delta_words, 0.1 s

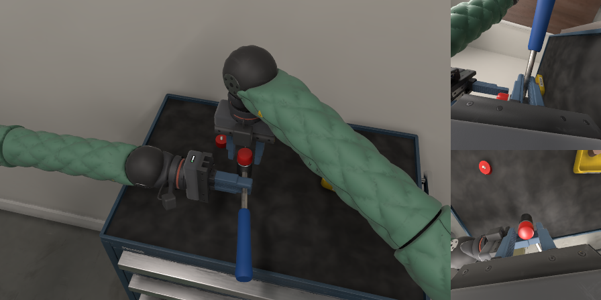R 39 651 524, 0 100 0, 97 0 -24, 42. L 41 693 478, 97 0 -23, 0 100 0, 10. Camera 817, 0 77 64, 100 0 0

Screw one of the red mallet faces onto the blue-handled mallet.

R right 1 down 1 ccw 21 L up 1 tipnear 1 close 10
